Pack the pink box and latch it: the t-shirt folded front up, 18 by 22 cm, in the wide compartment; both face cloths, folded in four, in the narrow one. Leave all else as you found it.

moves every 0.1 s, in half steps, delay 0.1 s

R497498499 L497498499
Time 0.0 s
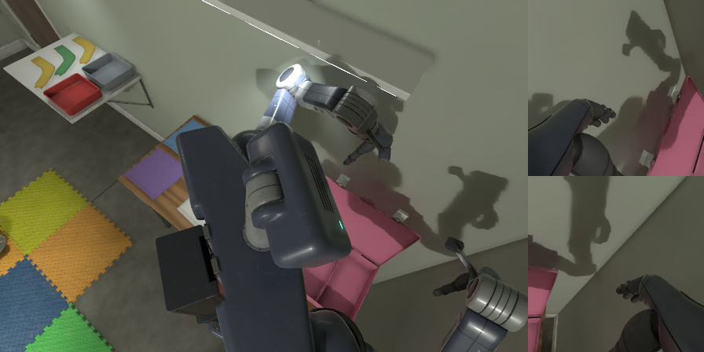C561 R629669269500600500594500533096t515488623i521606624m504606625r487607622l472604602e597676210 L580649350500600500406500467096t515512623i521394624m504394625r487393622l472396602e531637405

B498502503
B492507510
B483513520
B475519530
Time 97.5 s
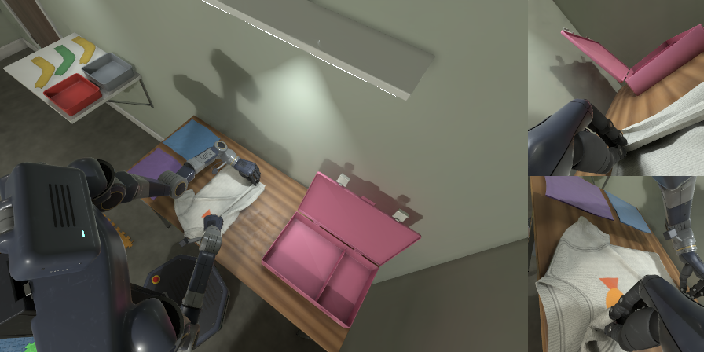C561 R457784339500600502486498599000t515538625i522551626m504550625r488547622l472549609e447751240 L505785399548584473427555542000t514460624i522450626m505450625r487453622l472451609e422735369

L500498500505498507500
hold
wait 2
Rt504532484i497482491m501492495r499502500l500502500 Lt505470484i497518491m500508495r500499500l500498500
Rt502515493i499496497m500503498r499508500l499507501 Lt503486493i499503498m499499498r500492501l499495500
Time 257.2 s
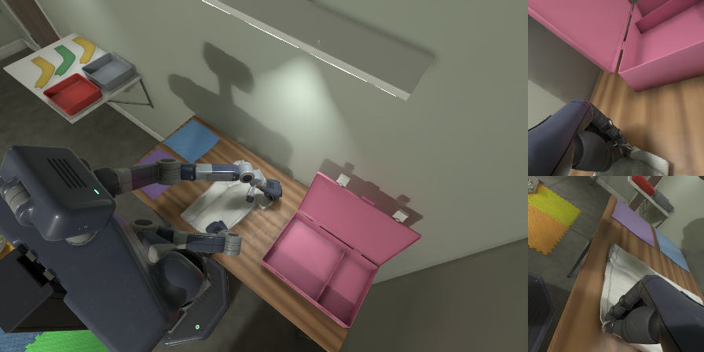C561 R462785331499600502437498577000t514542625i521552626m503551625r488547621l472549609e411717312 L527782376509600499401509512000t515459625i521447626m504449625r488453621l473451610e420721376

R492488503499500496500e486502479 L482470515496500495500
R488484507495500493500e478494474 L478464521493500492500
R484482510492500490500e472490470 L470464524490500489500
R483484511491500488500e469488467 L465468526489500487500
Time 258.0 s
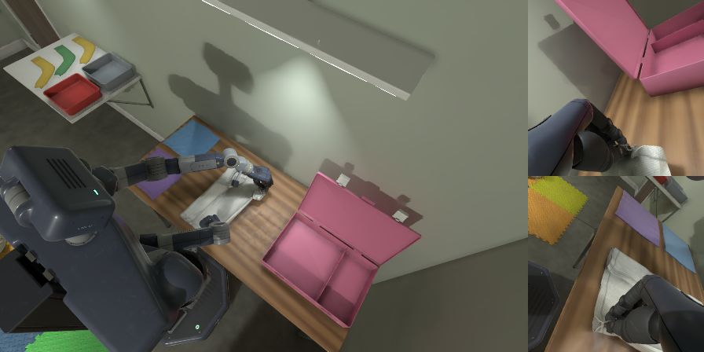C561 R457780334510599493437511577000t514542625i521552626m503551625r488547621l472549609e401714300 L516770386524596488404525509000t515459625i521447626m504449625r488453621l473451610e403728382

R476494515494500489500 L457488533489500487500
R474496516494500489500e481474483 L457494533489500487500
R478500515493500492500e483470494 L456502531491502486500
R478504515495500491500e487470498 L457510528491502486500
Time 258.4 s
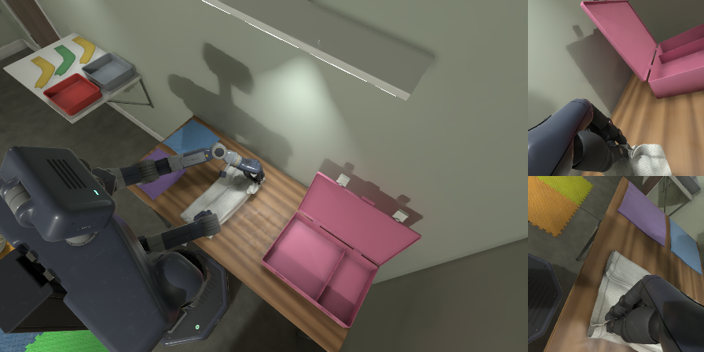C561 R453778338518598488439521576000t513542625i521552626m503551625r488547621l472549609e396710294 L507767393534592480407536507000t515459625i521447626m504449625r488453621l473451610e393733381

R484504510 L459516528490500489500
R494500502499500496500 L459520528490500489500
R499498498 L473512520495500491500m501510495
L489506506
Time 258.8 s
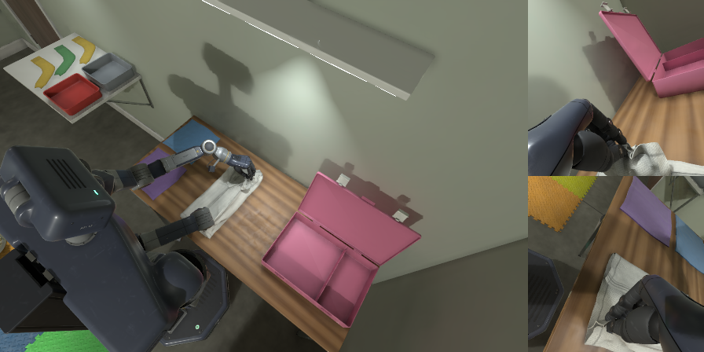C561 R450779340522596484440526576000t513542625i521552626m503551625r488547621l472549609e394706294 L498770399543586473411545504000t515459625i521447626m504449625r488453621l473451610e387737378

hold
hold
hold
hold
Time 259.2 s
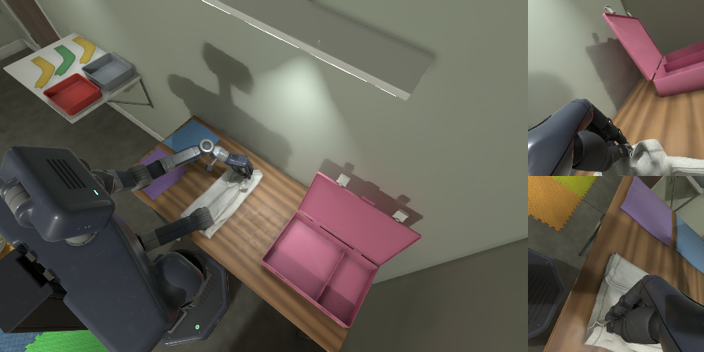C561 R450779340522596484440526576000t513542625i521552626m503551625r488547621l472549609e394706293 L497771400544585472412547504000t515459625i521447626m503450625r488453621l473451610e387738378

hold
R501500497 L501498496
hold
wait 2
R499500498501500502500 L497500499
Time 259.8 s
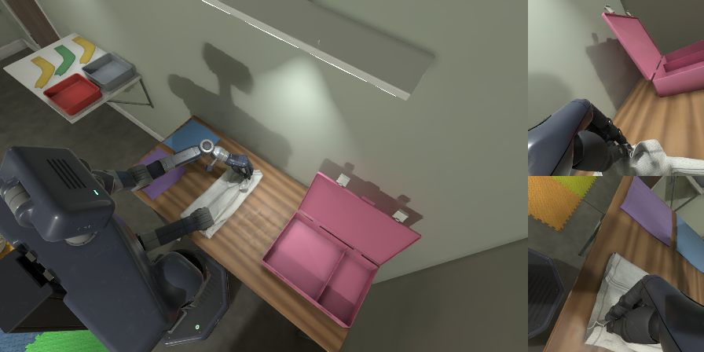C561 R450779340522596484440526576000t513542625i521552626m503551625r488547621l472549609e394706294 L497771400544586472412547504000t515459625i521447626m503450625r488453621l473451610e387738377

R497500499504502505500 L496502501497500499500
R494500500507506508500 L491504505497500497500
R491502503510510511500e500492506 L486506507496500495500
R488506507514514514500 L481514511495500493500
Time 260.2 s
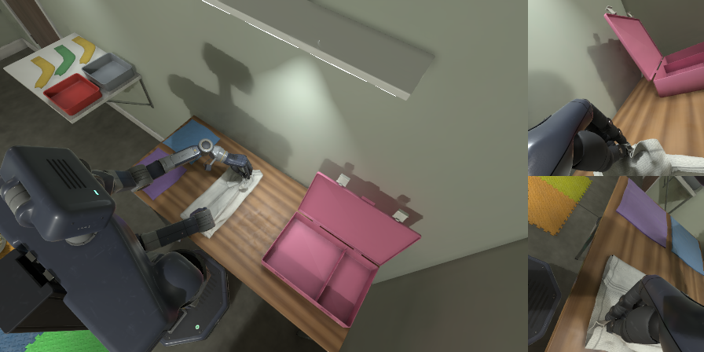C561 R449779340518597487441522578000t513542625i521552626m503551625r488547621l472549609e394706294 L496772401545585471412548503000t515459625i521447626m503450625r488453621l473451610e386738377

R488510507516516515500 L479520514495500493500
R488514507516520515500 L478524515496500495500
R488516507514522514500e498494507 L478526515497500497500
R489516506510518511500 L483526511497500497500
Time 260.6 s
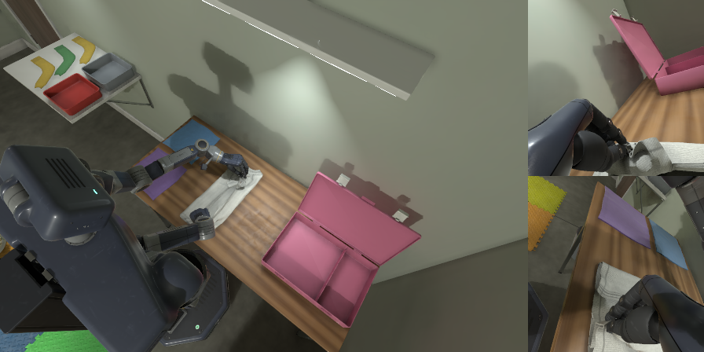C561 R445782343505600497451505587000t513542625i521552626m503551625r488547621l472549609e394705295 L491776405549581468415552501000t515459625i521447626m503450625r488453621l473451610e386738376

R491514503509514507500 L488520507
R494510502506510506500 L491514503
R496506499 L494508502
R499504498501502502500
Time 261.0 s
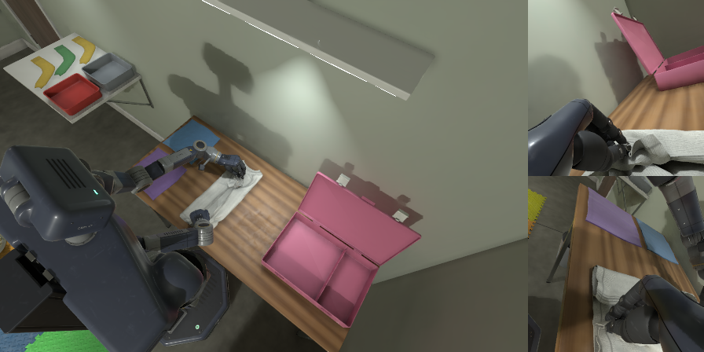C561 R443785345499600502460497591000t513542625i521552626m503551625r488547622l472549609e394704295 L488781406550580467415553501000t515459625i521447626m503450625r488453621l473451610e386739376

hold
hold
hold
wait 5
L504504494503500503500
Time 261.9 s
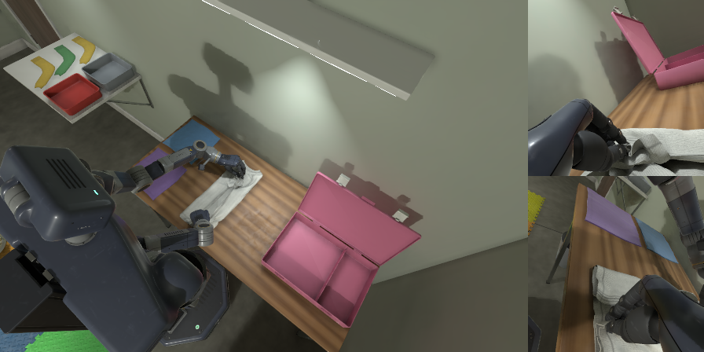C561 R443785345499600502460497592000t513542625i521552626m503551625r488547622l472549609e394704296 L488781407550580467415553501000t515459625i521447626m503450625r488453621l473451610e386739376

R499502496 L507508491506500506500
R499506496500502500500 L511508490507500508500
R501506497 L509508490507500508500
L506504494505500507500
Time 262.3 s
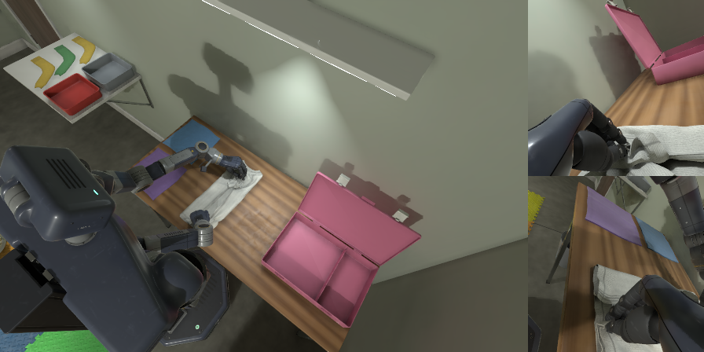C561 R443786344499600502461497592000t513542625i521552626m503551625r488547622l472549609e394705295 L489783406546583470413549502000t515459625i521447626m503450625r488453621l473451610e386739376

hold
hold
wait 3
Rt505533483i498480491m501493496r500502500l500502500 Lt504469484i498520491m502507496r500498501l499499500
Rt503514493i499495497m501503498r499509501l499507501 Lt502487494i499506497m501497499r499491501l498492501
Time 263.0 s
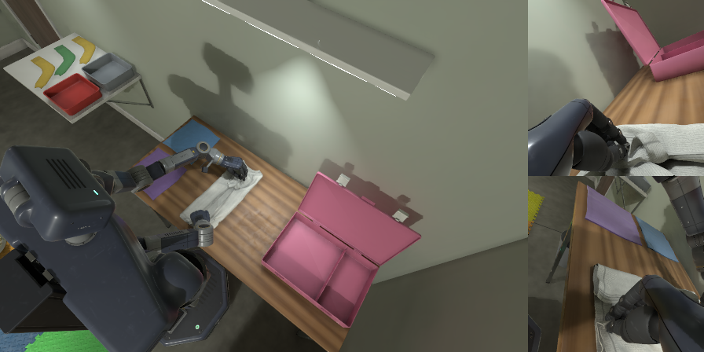C561 R443786344499600502461497592000t513542625i521552626m503551625r488547622l472549609e394705295 L490783405544585471412547503000t515459625i521447626m503450625r488453621l473451610e386738376

Rt502491499i500511500m501512500r499521502l499518501 Lt501509499i500488500m501488500r499483501l499481500
Rt502482499i500517499m501516500r500516500l500520500 Lt500517500i499484500m500483500r500481500l499480500
Rt502480500i500518499m500516501r501509499l501514499 Lt500520500i500482499m500483500l501486499
Rt500486500i500511499m500509500r501506499l501507499 Lt500513501i500491499m500490500r501492499l501493499
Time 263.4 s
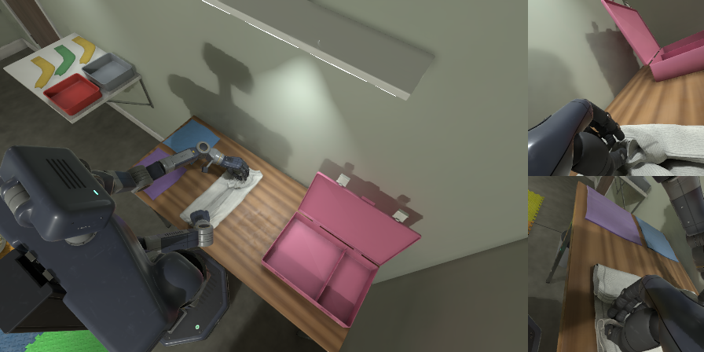C561 R443786344499600502461497592017t515532624i521564626m504564625r487565622l471567610e394705295 L490784405544585471412547503017t515468624i521435626m504436625r487435622l471432610e386738376

Rt500495500i500503500m500503500 Lt500507500i500498499m500497500
Rt500500501r500504500 Li500502500
Rt500501500
Rt500501500i500499500
Lt499501501
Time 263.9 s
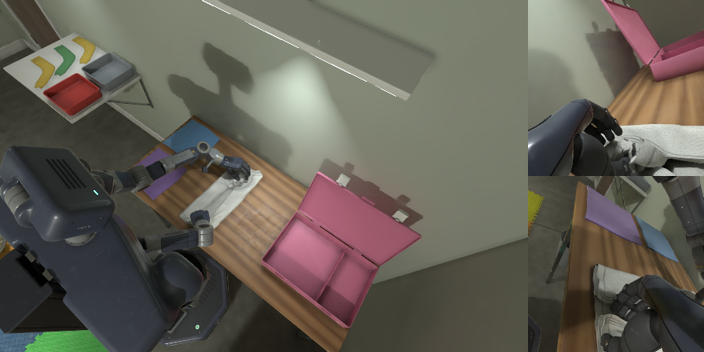C561 R443786344499600502461497592031t515524624i521570625m504570625r488570622l472571609e394705295 L490783405544585471412547503032t515478624i521431626m504430625r488430621l472428609e386738376

hold
Lt499500501
hold
Lt500499500
R499498498 L499498498
R499494498 L497492499
R500488500502498499500 L494482502503500501500
R501480504 L491472503504500505500t500499500
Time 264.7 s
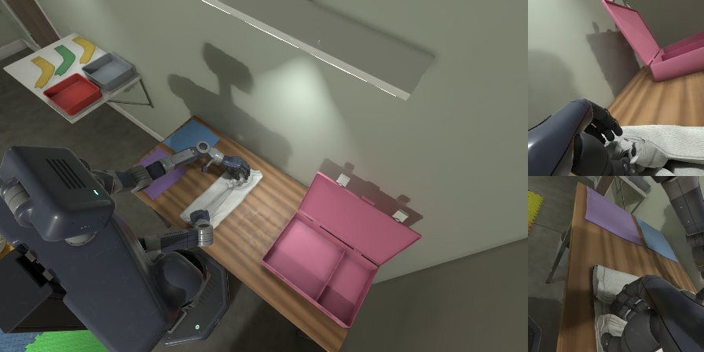C561 R443785345499600502461497592031t515524624i521570625m504570625r488570622l472571609e394705295 L490782405544585472412547503031t515476625i521431626m504430625r488430621l472428609e386738377

R504474505502498499500 L489462506506498511500
R506472504503498501500 L489454510511496517500
R510472505505498502500 L488452513513494523500
R516472503505498502500e509524497 L487456516513492525500
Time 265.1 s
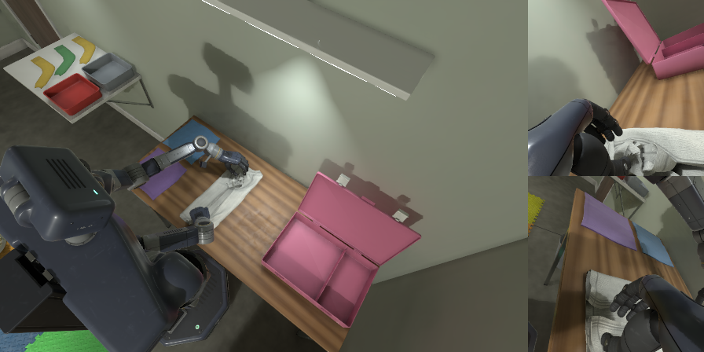C561 R444780346498600504459495591031t515524624i521570625m504570625r488570622l472571609e394704295 L487774408535591478407537504030t515476625i521431626m504430625r488430621l472428609e382737379

R521472505505498502500e515542488 L483464519516490526500
R527472505506498504500e522550490 L481472524516490526500
R535470509508496504500e533560497 L479480535515490524500
R545468511508496504500e544568505 L478488546514490521500
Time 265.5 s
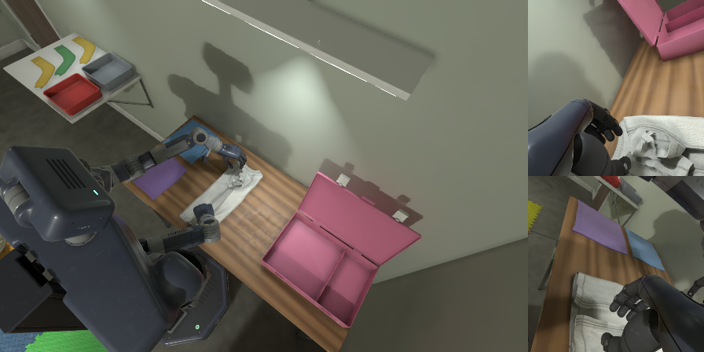C561 R449774348496600508458491590031t515524624i521570625m504570625r488570622l472571609e396711294 L482768414518598491402518500030t515476625i521431626m504430625r488430621l472428609e380733385

R552472513508496505500 L484496549511490519500
R556478514508496505500 L496500542510490516500
R552486515 L505508532506492511500
R543492512504500501500 L509518524502494506500
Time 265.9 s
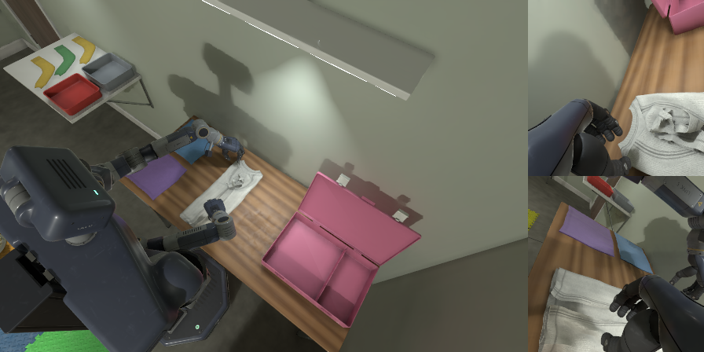C561 R460768352493599514455485588031t515524624i521570625m504570625r488570622l472571609e407724298 L479768424506600499400506493030t515476625i521431626m504430625r488430621l472428609e381727391

R531494508 L508520516501496502500
R521496505503500501500 L506514506
R511498502 L503506501502498499500
hold
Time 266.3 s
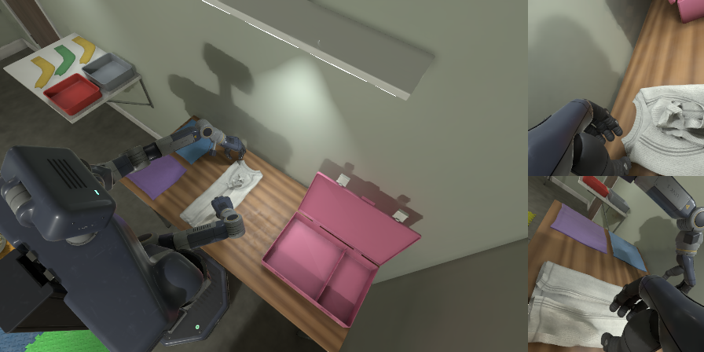C561 R467767354492598515455483588031t515524624i521570625m504570625r488570622l472571609e414728303 L481772428504600500400504491030t515476625i521431626m504430625r488430621l472428609e385725392

hold
hold
Re505508490
Re517532464
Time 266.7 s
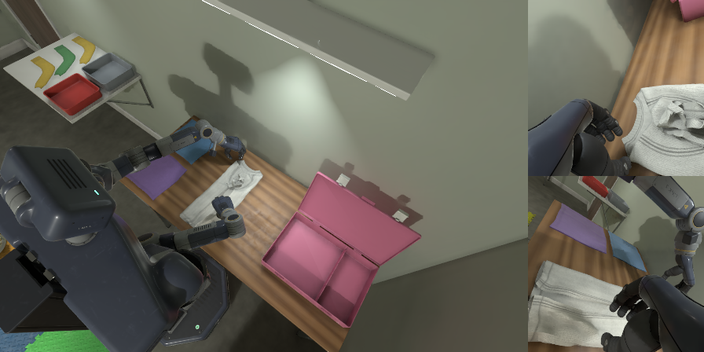C561 R467767354492598516455482588031t515524624i521570625m504570625r488570622l472571609e415728304 L481772428504600500401504490030t515476625i521431626m504430625r488430621l472428609e385726391

R501500497e528550443
Re535552438
Re541548438 L501498497
Re546546439
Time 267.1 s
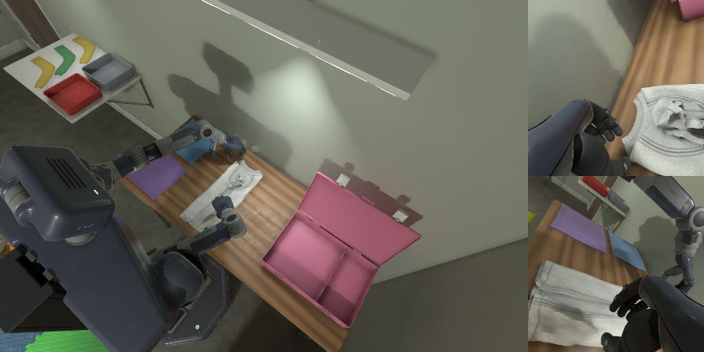C561 R467767354492598515455483588031t515524624i521569625m504570625r488570622l472571609e420737293 L481772428504600500401504490030t515476625i521431626m504430625r488430621l472428609e385725391

Re550540439
Re553536442
Re557530445
R499500496e556524450
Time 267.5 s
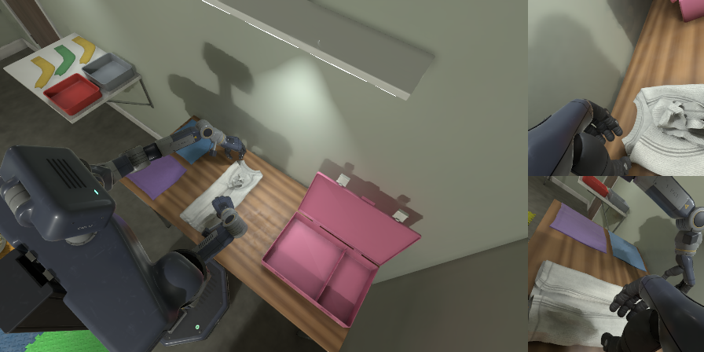C561 R467767354492599515455483588031t515524624i521569625m504570625r488570622l472571609e430746280 L481772428504600500401504490030t515476625i521431626m504430625r488430621l472428609e385725391

Re552518456
Re546514464
Re541510472
Re535506479
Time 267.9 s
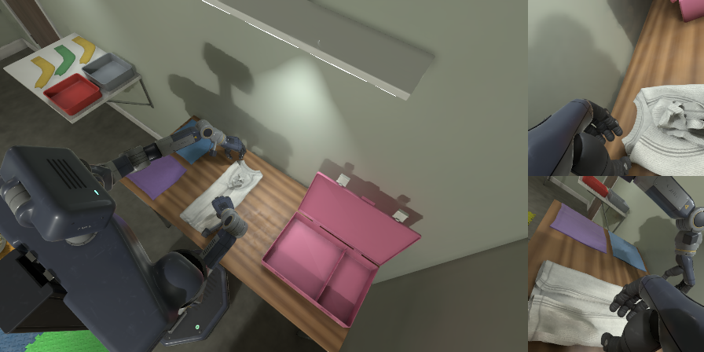C561 R467767354492598516455483588031t515524624i521569625m504570625r488570622l472571609e441750270 L481772428504600500401504490030t515476625i521431626m504430625r488430621l472428609e385725391

Re530504483
hold
Re522502490
hold
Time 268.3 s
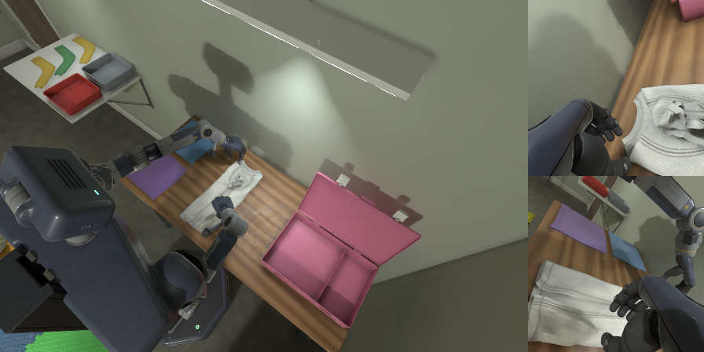C561 R467767354492598516455482588031t515524624i521569625m504570625r488570622l472571609e446751266 L481772428504600500401504490030t515476625i521431626m504430625r488430621l472428609e385725391

Re521502492
hold
hold
hold
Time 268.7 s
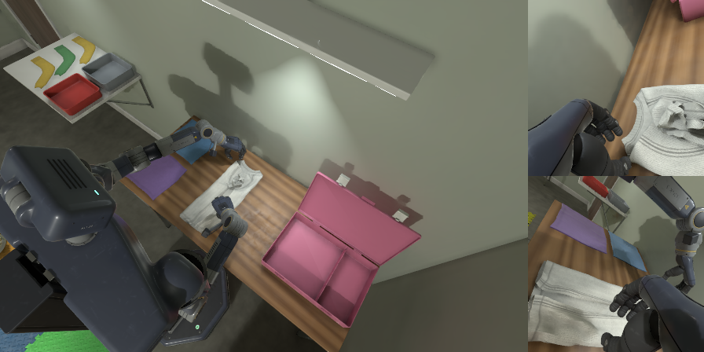C561 R467767354492598516455482588031t515524624i521569625m504570625r488570622l472571609e450751264 L481772428504600500401504490030t515476625i521431626m504430625r488430621l472428609e385725391

hold
R505498502t500499500i500501500m500501500r500502500l500502500 Lt500502500i500499500m500499501r500499500l500499500
R511496507500502500500
R522494513497504499500 L500500500m500499500
R533492522497506499500t500499500 Li500499500
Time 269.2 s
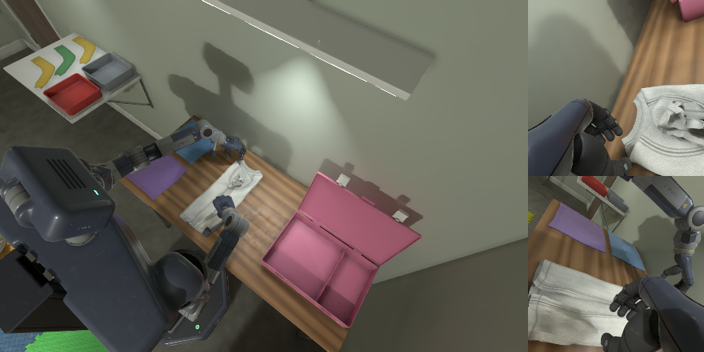C561 R468767355492598516456483588032t515524624i521570625m504570625r488571622l472573609e452751265 L481772428504600500401504490032t515477625i521430626m504430626r488429621l472427609e385725391

R544492533497510499500 L502500499
R553492540497512497500
R555492546495512498500 L499500498
R554492549495512498500 L499502498
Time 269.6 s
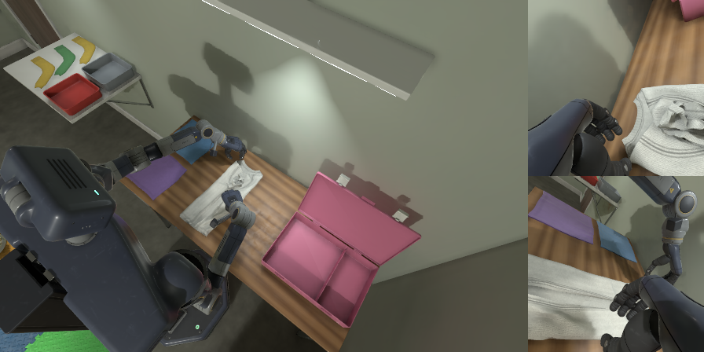C561 R478765362494599513462486591033t515523624i521570625m504571625r488572622l472573609e464752270 L482772428504600500401504490033t515477625i521429626m504429625r488429621l472427609e385725391

R551494554497512497500
R548498557497512497500 L499502498
R545500558497510499500 L499502498
R543500559497508499500 L499504498
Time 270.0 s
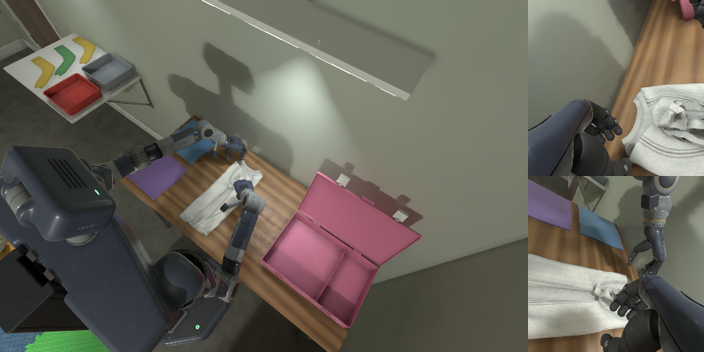C561 R489765374497600509470490595033t515523624i521570625m504571625r488572622l472573609e480749280 L482773428504600500401504490033t515477625i521429626m504429625r488429621l472427609e385725391

R541504560497508499500 L497504499
R540506562497506499500 L497504499501500502500
R536508564497506497500 L499506498
R533512562497508497500 L499508498
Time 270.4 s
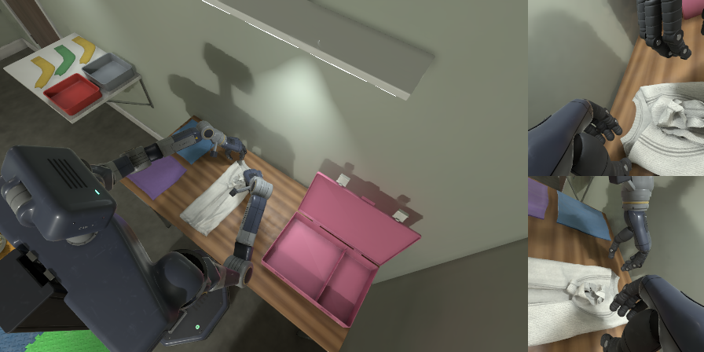C561 R499766388498600506475493597033t515523624i521570625m504571625r488572622l472573609e490743290 L482774428503600500401503490033t515477625i521429626m504429625r488429621l472427609e385726391

R531516563497508499500 L499510498
R530522564497506499500 L499512498
R526534559 L499512496
R520548548499502498500 L499514496
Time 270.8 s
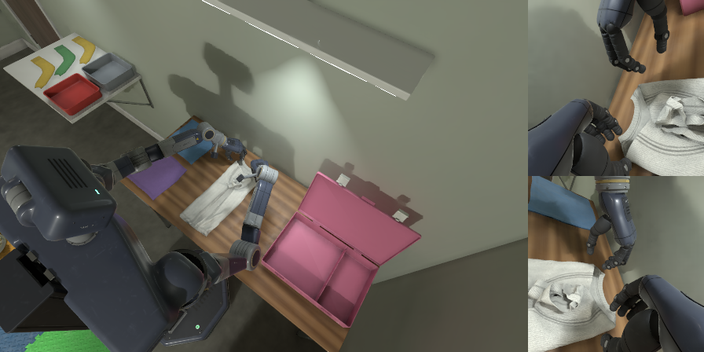C561 R506769402499600503480497598033t515523624i521570625m504571625r488572622l472573609e496735303 L482776429503600501401503490033t515477625i521429626m504429625r488429621l472427609e386726391

R512558532 L499522498
R507562519 L499532498
R502558506 L499538496
R499546498 L497540497500500500500
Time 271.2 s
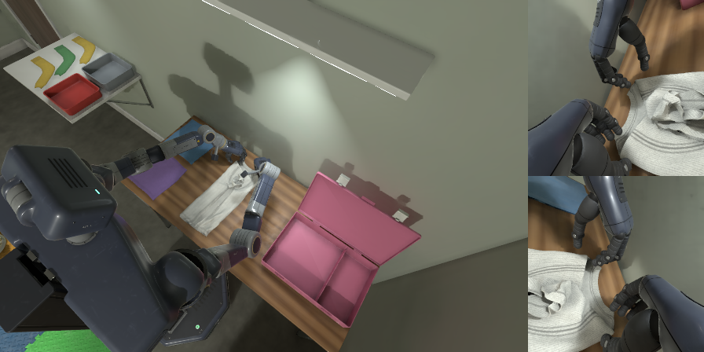C561 R509781411499600502481498598033t515523624i521570625m504571625r488572622l472573609e496730310 L482782428503600500401503490033t515477625i521429626m504429625r488429621l472427609e387727389

R499530496 L497530499
R497516497 L499518498
L499508498
hold
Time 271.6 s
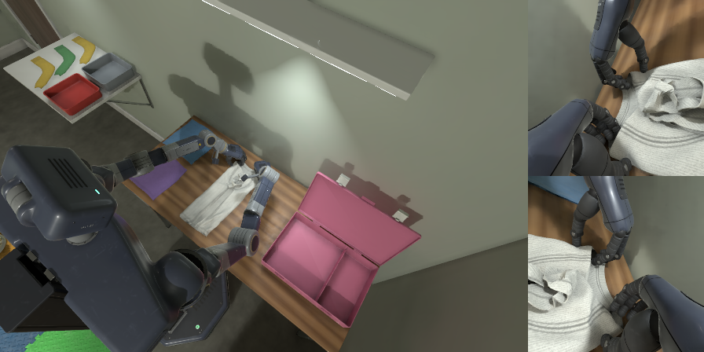C561 R509789411499600503481497598033t515523624i521570625m504571625r488572622l472573609e494731311 L482788428503600500401503490033t515478625i521429625m504429625r488429621l472427609e388728388

hold
hold
Rt500505500i500495500m500496500r500495500l500495500 Lt500494500i500505500m500504500r500504500l500505500
hold
Ri500495500m500496500r500494500l500495500 Li500505500m500505500r500504500l500505500
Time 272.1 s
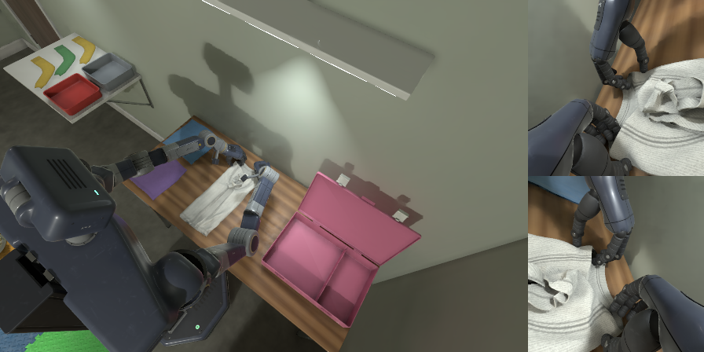C561 R509789411500600503481497598030t515524624i521568625m504569625r488569622l472571609e494730311 L482788428503600500401503490030t515477625i521431626m504431625r488431621l472430609e388728388

Rt500504500i500495500m500496500r500494500l501495500 Lt500493500i500506500m500505501r500504500l500505500
Rt500504500i500495500m500496500r500494500l501495500 Li500506500r500504500l500505500
Rt500504500i500495500m500496500r500494500l500495500 Lt500494500i500506500m500505500r500504500l500505500
Rt500504500i500494500m500496500r500494500l500495500 Lt500493499i500507499m500506499r500504500l501505500
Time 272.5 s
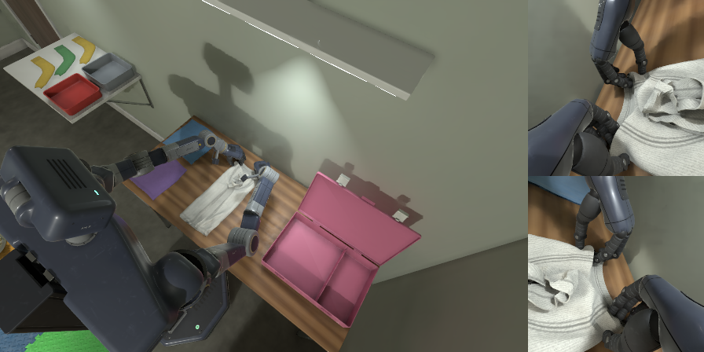C561 R509789411500600503481497598020t515529624i521563626m504564625r488562622l473564609e494731311 L482788428503600500401503490018t515470625i521437626m504437626r488436621l472436609e389728388

Rt500504500i500494500m500496500r500494500l500495500 Lt500494499i500507499m500506499r500504500l501505500
Rt500505500i500494500m500496500r500494500l500495500 Lt500494500i500507500m500505500r500504500l500505500
R501504496t500505500i500493499m500495500r500494500l500495500 Lt500495500m500504500r500504500l500505500
Rt500505500i500492499m500495500r500494500l500495500 Lt500495500i500507499m500505500r500504500l500505500
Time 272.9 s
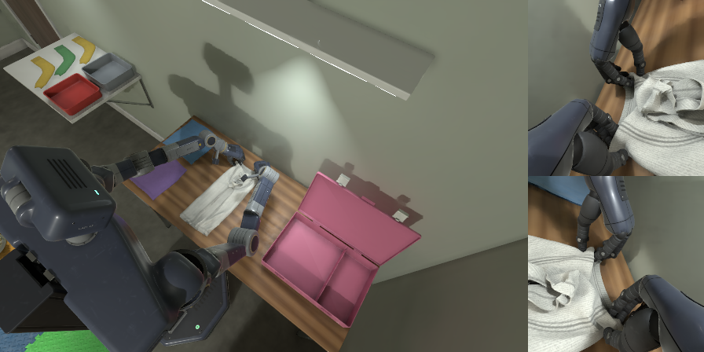C561 R509788411500600503481497598011t515533625i521558626m504560625r488555622l472558609e494731311 L482788428504600500401504490007t515465625i521442626m504443625r488441621l472442609e389728388

Rt500506500i500492499m500495500r500494499l500495500 Lt500493500i500509499m500505500r500504500l500505500
Rt500506500i500493499m500495500r500495499l500494500 Lt500493500i500504499m500505500r500504500l500505500
Rt500507500i500495499m500495500l500494500 Lt500491499m500506500r500504500l500505500
Rt500508499i499498499m500494500r500498500 Lt500496498m500507499r500504500
